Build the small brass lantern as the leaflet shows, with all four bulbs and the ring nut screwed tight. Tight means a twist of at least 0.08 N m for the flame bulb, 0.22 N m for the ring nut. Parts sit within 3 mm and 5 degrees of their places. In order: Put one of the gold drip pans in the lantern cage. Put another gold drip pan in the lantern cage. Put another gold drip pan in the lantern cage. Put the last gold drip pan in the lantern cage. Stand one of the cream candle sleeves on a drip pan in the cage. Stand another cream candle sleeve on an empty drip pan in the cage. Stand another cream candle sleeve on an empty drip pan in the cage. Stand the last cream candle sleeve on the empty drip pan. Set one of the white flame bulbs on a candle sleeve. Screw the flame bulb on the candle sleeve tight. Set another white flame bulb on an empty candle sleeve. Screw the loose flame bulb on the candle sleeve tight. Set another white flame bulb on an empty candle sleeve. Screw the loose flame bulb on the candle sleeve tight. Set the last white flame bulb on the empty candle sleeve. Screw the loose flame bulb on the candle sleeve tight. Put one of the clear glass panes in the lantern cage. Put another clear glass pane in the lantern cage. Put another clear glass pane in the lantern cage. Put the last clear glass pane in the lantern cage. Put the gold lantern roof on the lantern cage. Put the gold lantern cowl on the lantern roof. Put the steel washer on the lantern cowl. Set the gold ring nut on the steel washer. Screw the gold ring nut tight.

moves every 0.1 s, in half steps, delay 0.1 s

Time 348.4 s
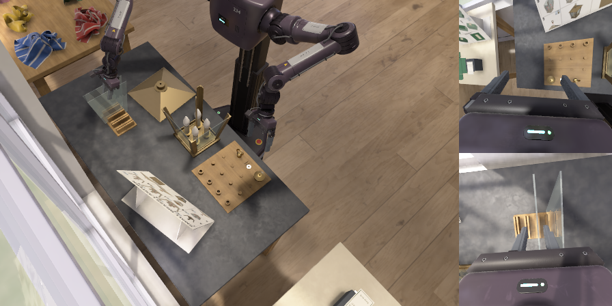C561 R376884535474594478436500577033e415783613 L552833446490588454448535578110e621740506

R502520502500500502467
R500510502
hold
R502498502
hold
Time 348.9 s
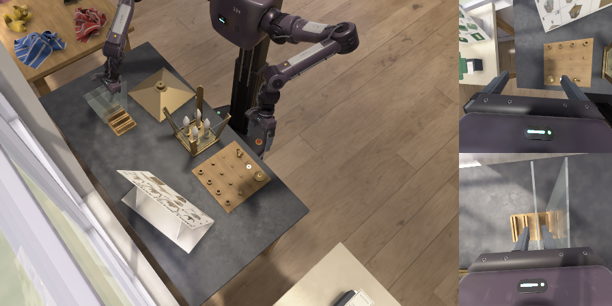C561 R376888535473594478436500577011e415785612 L552833446490588454448535578110e621740506

hold
hold
hold
hold
R502478502
R502458502
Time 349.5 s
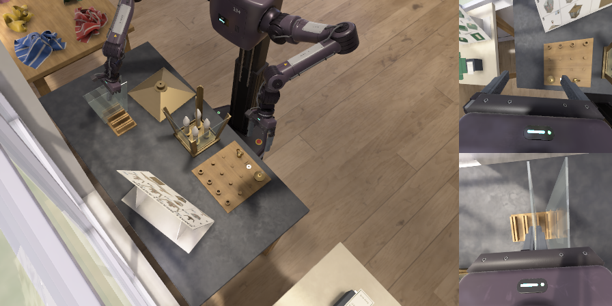C561 R376887535473594479436499577003e415784613 L552833446490588454448535578110e621740506

R500444500
R506438503
R520434504500494498500e497466514
R536432504500484498500e498464520
R564432504500472500500e498466536
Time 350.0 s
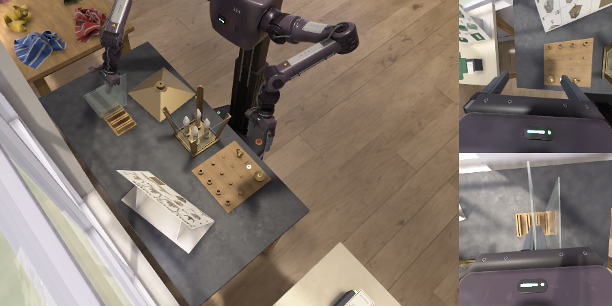C561 R380870535475594477432500573003e414775618 L552833446490588454448535578110e621740506

R590432509500462500500e500468544
R603434510500456500500
R609442511502452500500
R609446511502452500500
R612448509500452500500
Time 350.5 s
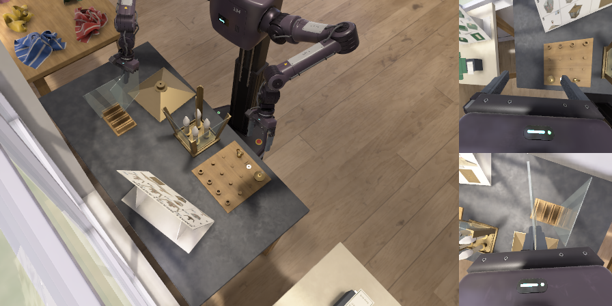C561 R407853538486594469408499539003e414768631 L552833447490588454448535578110e621740506

R614450507500450500500
R614452507500450500500
R616454506500450502500e503476488
R618458504500450502500e502474478
R619462498500452502500e502476464
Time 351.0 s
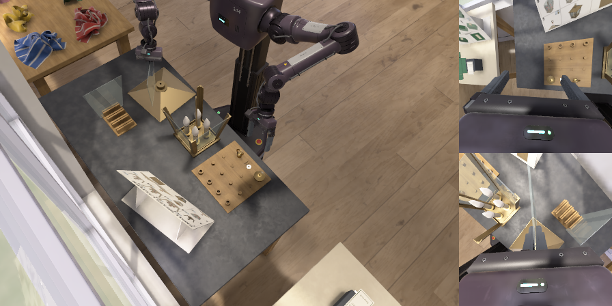C561 R439841539500594466400497492003e415763632 L552833447490588454448535578110e621740506

R619466492500452500500e503476450
R620472486500452500500e504476438
R618478482498454502500e510476425
R619488478498458502500e515478411
R617500474498464500500e522484404
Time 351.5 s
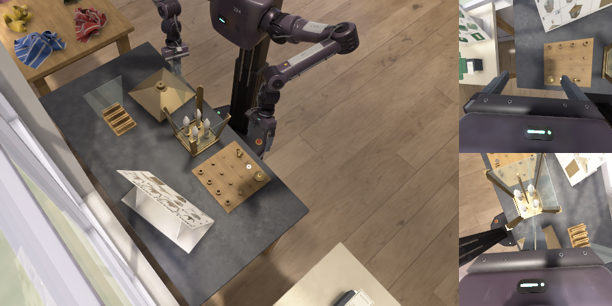C561 R472835534513594468414495450003e417756613 L552833446490588454448535578110e621740506

R614516469498470500500
R608532467498476502500
R596552469498484502500
R581570476
R560584484496500502500
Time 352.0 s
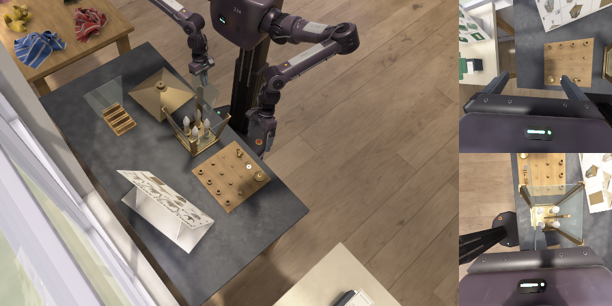C561 R500847525517594470425493434003e428760583 L552833446490588454448535578110e621740506

R541590492496504504500
R524580500496504504500e528544457
R510570505496504504500
R501560506496502504500
R499556508498500504500
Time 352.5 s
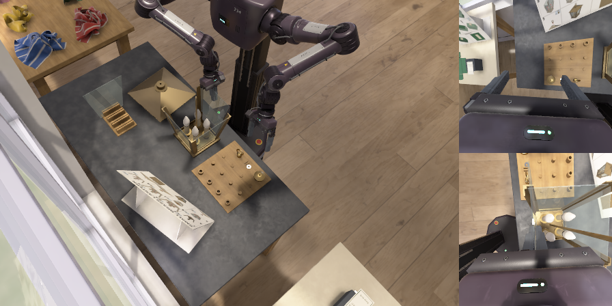C561 R508869524514593466424488436003e435772572 L552833446490588454448535578110e621740506

R499552506497502506500
R501550506497502506500
R501536506498500504500
R501520506
R499508506498500500500
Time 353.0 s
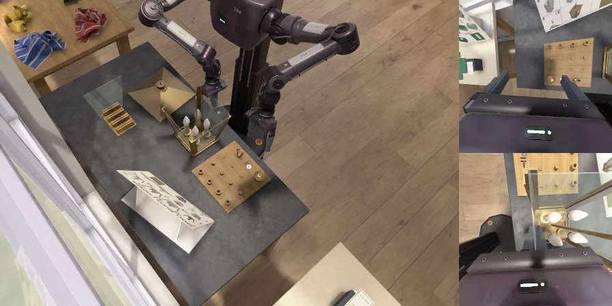C561 R508881524510593464424484437003e438780570 L552833446490588454448535578110e621740506

hold
hold
hold
hold
hold
hold
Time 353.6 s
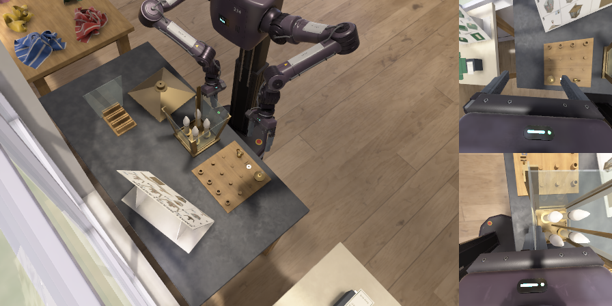C561 R508881524510593464424484437003e438780570 L552833446490588454448535578110e621740506

hold
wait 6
R500500504
R498502504
R498504504
R500506504
